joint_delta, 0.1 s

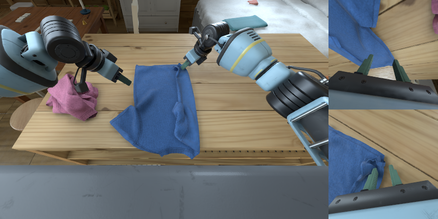R joints 102 19 -67 58 -108 67 -11, 718 -110 851, 33 33 -88, 71 -70 0, 32. L joints 102 47 -68 115 71 -78 26, 541 161 931, 37 -29 -88, 61 79 0, 56. Torso joints 379. Base. Head 0 58. Camera 193 0 1266, 53 0 -85, 0 -100 0

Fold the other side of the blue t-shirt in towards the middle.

R514514504528505522517505 L515466486442477496536503 T501 B500500500
